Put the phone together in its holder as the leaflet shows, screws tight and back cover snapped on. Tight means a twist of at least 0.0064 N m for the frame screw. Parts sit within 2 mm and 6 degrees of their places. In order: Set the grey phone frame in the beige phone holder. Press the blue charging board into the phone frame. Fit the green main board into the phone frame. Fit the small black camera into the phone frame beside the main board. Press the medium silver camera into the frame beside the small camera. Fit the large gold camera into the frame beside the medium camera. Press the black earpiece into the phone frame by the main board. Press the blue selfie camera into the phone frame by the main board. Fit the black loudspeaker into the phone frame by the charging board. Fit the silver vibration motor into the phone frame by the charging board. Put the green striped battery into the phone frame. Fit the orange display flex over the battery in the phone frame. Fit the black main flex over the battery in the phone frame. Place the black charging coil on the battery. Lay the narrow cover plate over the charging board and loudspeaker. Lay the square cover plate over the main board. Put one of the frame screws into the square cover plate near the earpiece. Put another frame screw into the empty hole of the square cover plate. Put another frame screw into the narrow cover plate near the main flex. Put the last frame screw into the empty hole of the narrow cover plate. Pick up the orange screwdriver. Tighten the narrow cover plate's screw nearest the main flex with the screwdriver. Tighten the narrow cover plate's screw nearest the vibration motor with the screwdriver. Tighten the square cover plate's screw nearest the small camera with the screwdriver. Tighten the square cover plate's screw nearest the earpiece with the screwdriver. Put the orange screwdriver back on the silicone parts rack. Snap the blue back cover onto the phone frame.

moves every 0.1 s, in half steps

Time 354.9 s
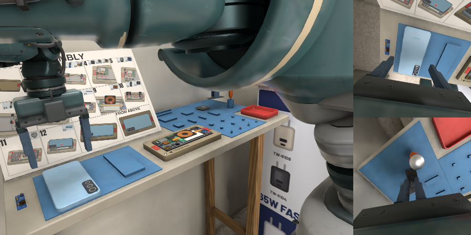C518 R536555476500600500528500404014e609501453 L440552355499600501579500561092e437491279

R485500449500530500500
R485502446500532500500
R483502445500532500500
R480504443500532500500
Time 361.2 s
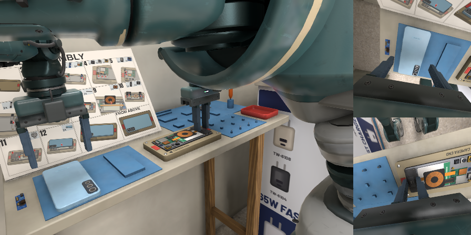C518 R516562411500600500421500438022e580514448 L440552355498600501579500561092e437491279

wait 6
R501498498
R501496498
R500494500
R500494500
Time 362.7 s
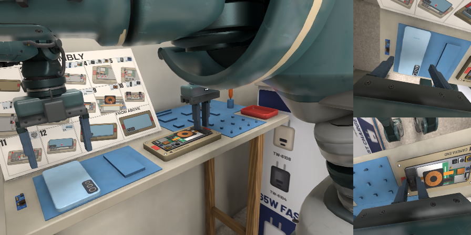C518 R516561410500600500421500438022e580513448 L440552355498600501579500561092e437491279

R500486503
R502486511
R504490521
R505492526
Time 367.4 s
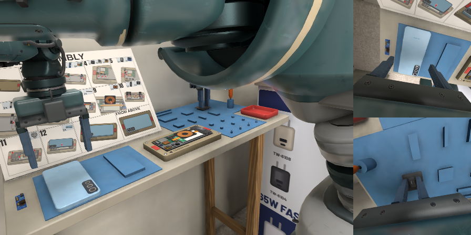C518 R526564479500600499421499438022e597507452 L440552355498600501579500561092e437491279

R500502500
hold
R500502503
hold
R500504500
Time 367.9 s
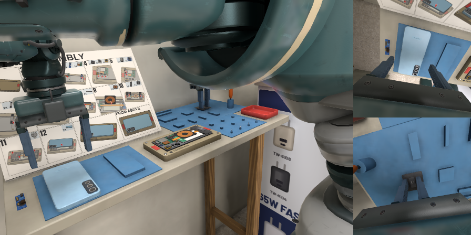C518 R526565479500600499421499439022e597507452 L440552355498600501579500561092e437491279

hold
R500500500
hold
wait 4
R500500500500500500489
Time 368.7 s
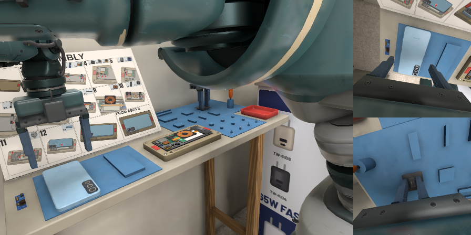C518 R526565479500600499421500438021e597507452 L440552355498600501579500561092e437491279

hold
hold
hold
hold
R500500500500500500495
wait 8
R500498500
R500494500
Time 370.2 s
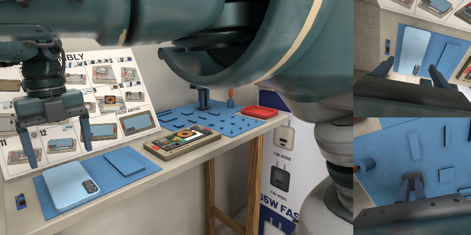C518 R526565479500600499421500438014e597507452 L440552355498600501579500561092e437491279

R500492500
R501492498
R502488491
R502484484
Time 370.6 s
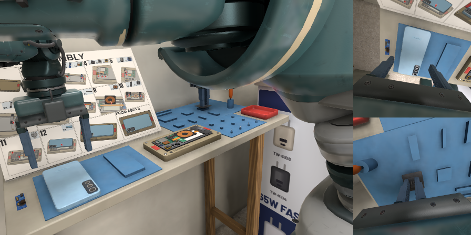C518 R526562478500600499421500438014e597506453 L440552355499600501579500561092e437491279

R503482480
R501482476
R488488459
R476494442
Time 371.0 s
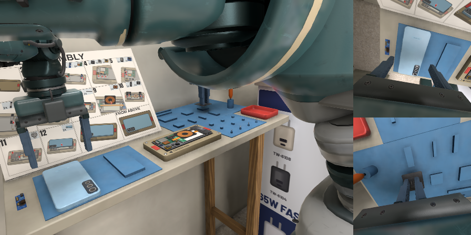C518 R526559472500600499421500439014e599506453 L440552355498600501579501561092e437491279

R469498432
R469498432
R467496433
R467496433
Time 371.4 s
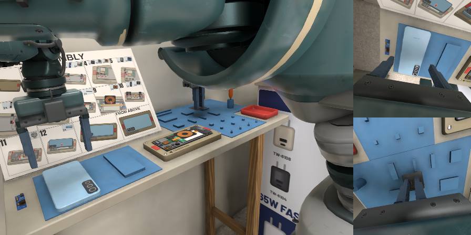C518 R518559456500600499421500438014e594507452 L440552355498600501579501561092e437491279

R469496432
R469496432
R467496433
R467498433
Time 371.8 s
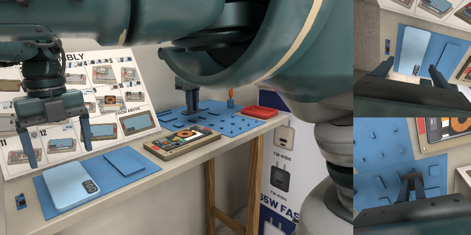C518 R511558442500600499421500439014e587508451 L440552355498600501579501561092e437491279

R469496432
R469496432
R467496433
R466496435
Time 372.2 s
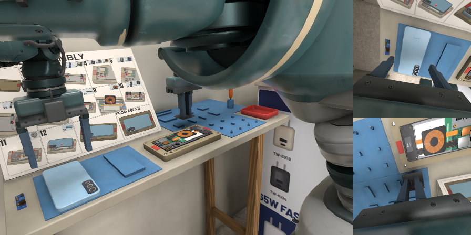C518 R504557428500600499421500438014e577509448 L440552355498600501579501561092e437491279

R471498436
R474500438
R477504440
R477504440
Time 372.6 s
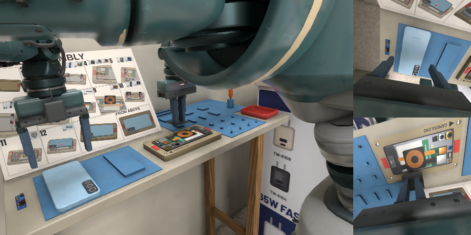C518 R499557414500600499421500438014e568510444 L440552355498600501579501561092e437491279

R477502440
R477500443
R477502440
R479502442
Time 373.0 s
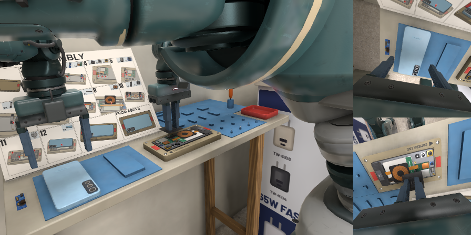C518 R494558402500600499421500438014e560511439 L440552355498600501579501561092e437491279

R483502452
R490504470
R491506478
R492506481
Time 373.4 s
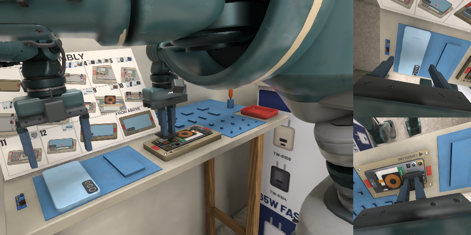C518 R491559395500600499421500439014e555512435 L440552355498600501579501561092e437491279

R494506485
R498506493
R500506497
R500504497
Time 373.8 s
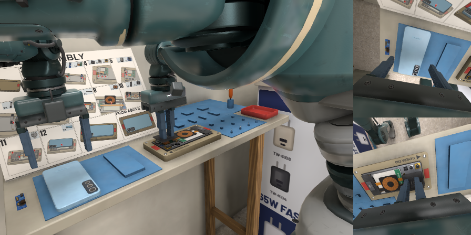C518 R491560394500600499421500438014e553513434 L440552355498600501579501561092e437491279

R500504497
R500506500
hold
hold
